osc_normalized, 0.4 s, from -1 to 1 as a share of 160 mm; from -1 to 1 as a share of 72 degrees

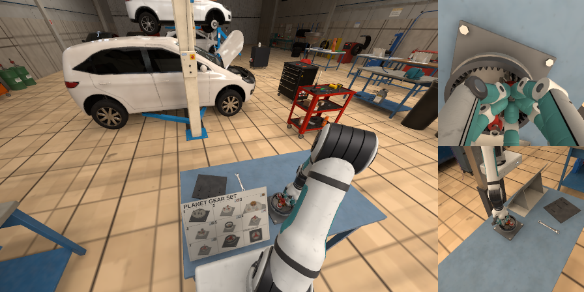R 381 -344 93, 0 0 -100, -84 54 0, 10, tips 0 -13 145, 12 -5 145, 8 9 145, -7 10 145, -11 -4 145. Base. Camera 25 165 883, 76 -18 -63, -23 -97 0

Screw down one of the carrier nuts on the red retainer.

[0.007, -0.002, 0.028, -0.001, 0.000, 0.144, 0.93, 0.000, 0.000, 0.000, 0.000, 0.000, 0.000, 0.003, 0.007, 0.000, -0.005, 0.007, 0.005, -0.008, -0.002, 0.002, 0.000, 0.000, 0.000]
